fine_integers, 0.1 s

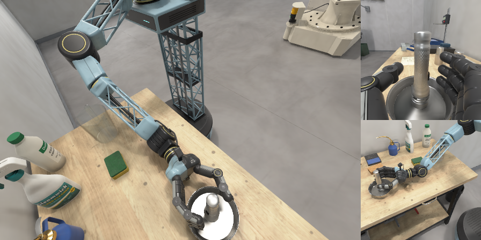R 479 855 102, 9 99 5, 100 -9 -2, 74, tips 0 -50 176, 30 47 178, 0 48 178, -30 48 179. Camera 558 922 581, -33 -56 -76, -77 63 -13
47884,85540,10201,-12410,-11125,-12907,7441,0,-4967,17603,3034,4730,17834,0,4804,17843,-3034,4815,17855

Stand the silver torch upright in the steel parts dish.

47972,85364,10361,-12409,-11126,-12907,7552,0,-5034,17605,3034,4779,17837,0,4855,17845,-3034,4915,17855
